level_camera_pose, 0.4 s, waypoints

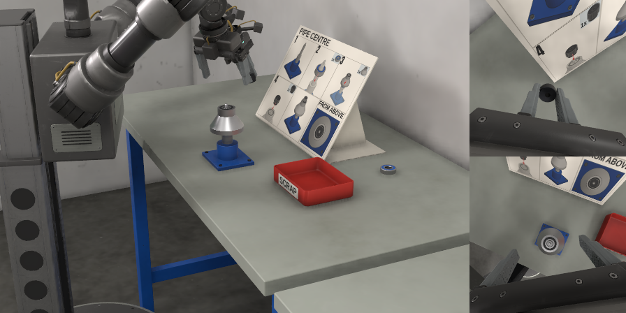R -33 525 1808, 18 94 29, 84 0 -54, 110. L 34 629 2159, 39 92 5, -39 21 -90, 28. Base. Camera 754, -1 38 92, 100 2 0
R492631702518594529584500446110 L509657790539592505461521410028 B500500500

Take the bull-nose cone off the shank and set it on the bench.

R492636702518594529584500446070 L509657790539592505461521410019
